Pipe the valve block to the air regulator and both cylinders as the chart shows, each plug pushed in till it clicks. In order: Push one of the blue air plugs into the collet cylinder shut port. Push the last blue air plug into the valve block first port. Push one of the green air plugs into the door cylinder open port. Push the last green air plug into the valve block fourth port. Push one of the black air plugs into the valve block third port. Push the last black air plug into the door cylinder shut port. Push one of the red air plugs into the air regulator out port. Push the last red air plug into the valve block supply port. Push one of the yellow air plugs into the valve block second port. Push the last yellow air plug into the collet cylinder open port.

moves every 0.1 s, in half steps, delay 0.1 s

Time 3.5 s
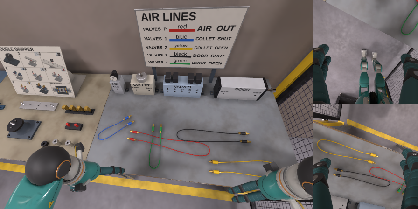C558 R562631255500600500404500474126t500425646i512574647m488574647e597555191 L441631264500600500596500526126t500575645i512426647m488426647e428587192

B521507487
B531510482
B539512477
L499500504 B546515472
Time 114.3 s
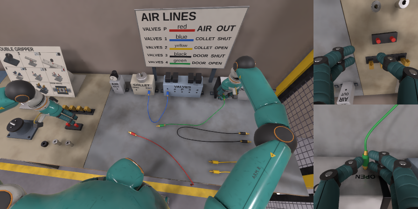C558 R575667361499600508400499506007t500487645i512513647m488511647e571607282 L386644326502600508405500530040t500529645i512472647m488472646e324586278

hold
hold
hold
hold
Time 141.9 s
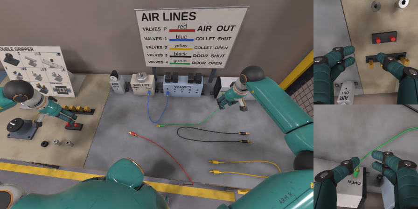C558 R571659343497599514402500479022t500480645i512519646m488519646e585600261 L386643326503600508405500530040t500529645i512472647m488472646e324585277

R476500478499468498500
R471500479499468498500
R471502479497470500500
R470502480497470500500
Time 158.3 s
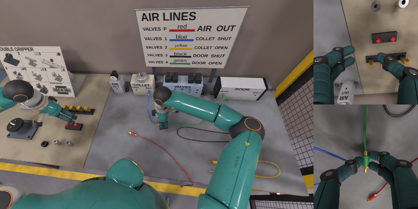C558 R492674330493600497517499401009t500487646i512513647m488512646e559614292 L386643326503600508405500530040t500529645i512472647m488472646e324585277

hold
hold
hold
hold
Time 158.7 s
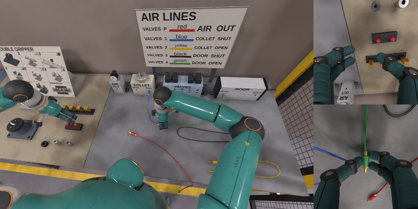C558 R492674330493600497517499401009t500487646i512513647m488512646e559614292 L386643326503600508405500530040t500529645i512472647m488472646e324585277

hold
hold
hold
hold
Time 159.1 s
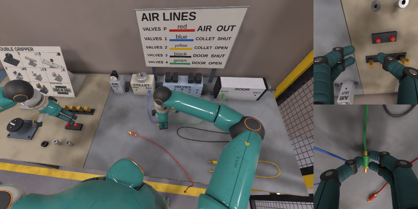C558 R492674330493600497517499401009t500487646i512513647m488512646e559614292 L386643326503600508405500530040t500529645i512472647m488472646e324585277

hold
hold
hold
hold
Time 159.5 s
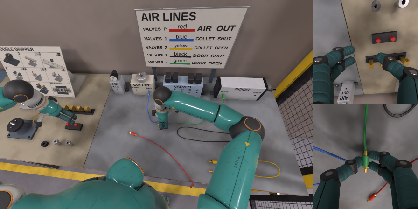C558 R492674330493600497517499401009t500487646i512513647m488512646e559614292 L386643326503600508405500530040t500529645i512472647m488472646e324585277

hold
hold
hold
hold
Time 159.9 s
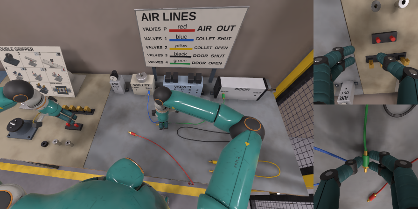C558 R492674330493600497517499401009t500487646i512513647m488512646e559614292 L386643326503600508405500530040t500529645i512472647m488472646e324585277

hold
Ri500495498
hold
hold
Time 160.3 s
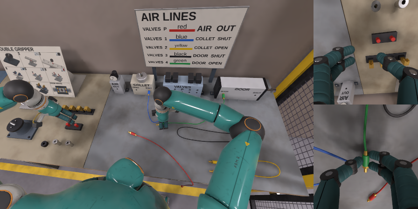C558 R492674330493600497517499401009t500487646i512513647m488512646e559614292 L386643326503600508405500530040t500529645i512472647m488472646e324585277

hold
hold
hold
hold
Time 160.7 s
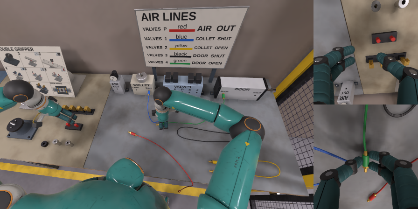C558 R492674330493600497517499401009t500487646i512513646m488512646e559614292 L386643326503600508405500530040t500529645i512472647m488472646e324585277

hold
hold
hold
hold
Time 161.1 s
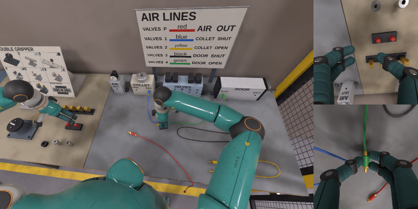C558 R492674330493600497517499401009t500487646i512513646m488512646e559614292 L386643326503600508405500530040t500529645i512472647m488472646e324585277

hold
hold
hold
hold
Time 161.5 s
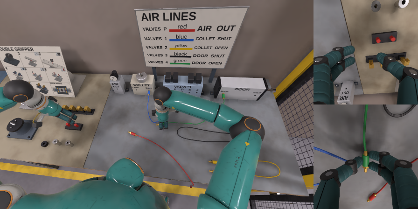C558 R492674330493600497517499401009t500487646i512513646m488512646e559614292 L386643326503600508405500530040t500529645i512472647m488472646e324585277

hold
hold
hold
R506498501500504500500
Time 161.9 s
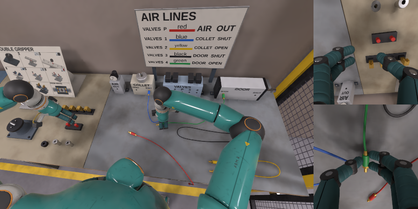C558 R492674330493600497517499401009t500487646i512513646m488512646e559614292 L386643326503600508405500530040t500529645i512472647m488472646e324585277

R510496503500508500500
R515494503500514500500
R518492504500520500500
R524490504500526500500
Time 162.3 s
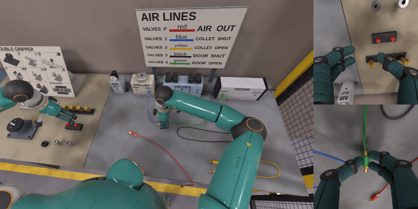C558 R494674330493600498511499401009t500487646i512513646m488512646e560613291 L386643326503600508405500530040t500529645i512472647m488472646e324585277

R529488508500528500500
R533488510499532498500
R534488512499534498500
R534490512500534500500
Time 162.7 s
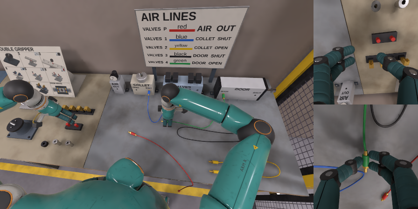C558 R501671332493600499486498401009t500487646i512513646m488512646e565611287 L386643326503600508405500530040t500529645i512472647m488472646e324585277

R535492513500534500500
R535494513500536500500
R534494514499536498500e514488489
R534496514499534498500e513488490
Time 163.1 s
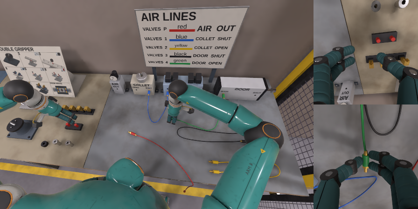C558 R508669335493600501461498408009t500487646i512513646m488512646e568610285 L386643326503600508405500530040t500529645i512472647m488472646e324585277

R534496514500534500500
R534496514500534500500
R534496514500534500500
R535498516499534498500
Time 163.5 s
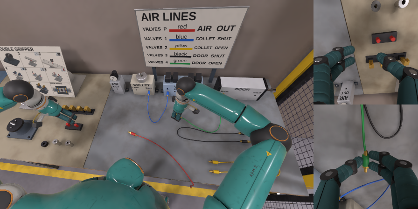C558 R516668338494600502439498421009t500487646i512513646m488512646e571609282 L386643326503600508405500530040t500529645i512472647m488472646e324585277

R536498518499534498500
R535498519500534500500
R533496520500536500500
R531498521499536498500
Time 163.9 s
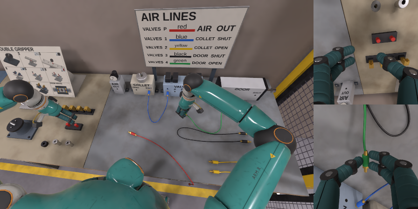C558 R522668341495600503422498437009t500487646i512513646m488512646e572608281 L386643326503600508405500530040t500529645i512472647m488472646e324585277

R530498522500534497500
R530500522502534499500
R528500524500534500500
R525500526500534500500
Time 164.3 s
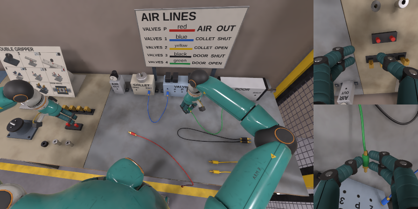C558 R530668346496600504407498463009t500487646i512513646m488512646e572608281 L386643326503600508405500530040t500529645i512472647m488472646e324585277

R522500529500534500500
R520500530499534498500
R520500530500534497500
R520500530502534499500
